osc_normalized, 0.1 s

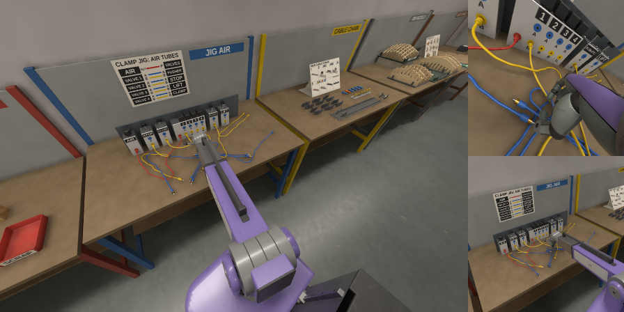R 752 -240 44, 4 6 -100, 77 -63 -1, 10, tips 18 27 104, 17 68 105, 6 36 86, -8 32 78, -18 32 70. Base. Camera 16 118 838, 51 -45 -73, -66 -75 0

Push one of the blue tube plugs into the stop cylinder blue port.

[0.054, 0.054, -0.029, 0.021, 0.025, 0.000, 0.92, 0.000, -0.025, 0.012, -0.005, 0.026, 0.018, 0.000, 0.006, 0.019, -0.006, 0.006, 0.019, -0.006, 0.000, 0.012, 0.000, 0.000, 0.000]
